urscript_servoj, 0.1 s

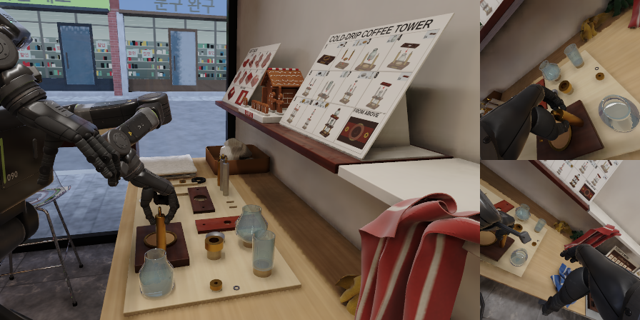R joints 112 70 -64 133 -88 94 -126, 360 -243 1095, 0 1 -100, 99 17 0, 96, tips 15 -12 123, 21 106 124, 4 106 125, -13 107 122, -28 104 102. L joints 104 10 -100 111 63 -99 121, 435 -13 904, 0 0 -100, -93 -37 0, 19, tips 16 -28 124, 24 -62 126, 6 -62 125, -10 -40 63, -21 -39 57. Torso joints 234. Base. Camera 642 -770 1281, 0 96 -27, 100 1 2
servoj([1.9534, 1.2231, -1.1209, 2.3192, -1.5307, 1.6431, -2.2029]) # right
rq_move(0) # right
set_thumb([0.015, -0.012, 0.123]) # right
set_index([0.021, 0.106, 0.124]) # right
set_middle([0.004, 0.106, 0.125]) # right
set_ring([-0.013, 0.107, 0.122]) # right
set_little([-0.028, 0.104, 0.102]) # right
servoj([1.8121, 0.1786, -1.7416, 1.9352, 1.1021, -1.7274, 2.1197]) # left
rq_move(205) # left
set_thumb([0.016, -0.028, 0.124]) # left
set_index([0.024, -0.062, 0.126]) # left
set_middle([0.006, -0.062, 0.125]) # left
set_ring([-0.010, -0.040, 0.063]) # left
set_little([-0.021, -0.039, 0.057]) # left
set_torso([0.234])
set_base([0.000, 0.000, 0.0000])

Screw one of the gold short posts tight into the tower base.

servoj([1.9495, 1.2253, -1.1267, 2.3202, -1.5359, 1.6368, -2.2044]) # right
servoj([1.8076, 0.3479, -1.7525, 2.0538, 0.9786, -1.4117, 1.6574]) # left
rq_move(245) # left
set_thumb([0.015, -0.039, 0.121]) # left
set_index([0.023, -0.055, 0.123]) # left
set_middle([0.006, -0.060, 0.124]) # left
set_ring([-0.010, -0.040, 0.061]) # left
set_little([-0.021, -0.040, 0.055]) # left
set_torso([0.235])
set_base([0.000, 0.000, -0.0003])
